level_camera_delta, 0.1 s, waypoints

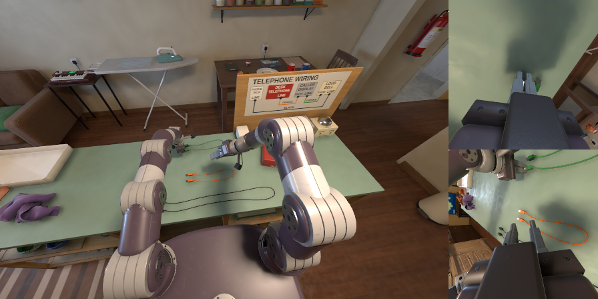R -45 600 461, -72 68 16, 65 57 50, 27. L -270 755 627, -8 96 28, -26 -29 92, 7. Base. Camera 775, 0 77 64, 100 0 0

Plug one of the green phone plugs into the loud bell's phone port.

R500500500500501501500 L510463490507513501493 B500500501
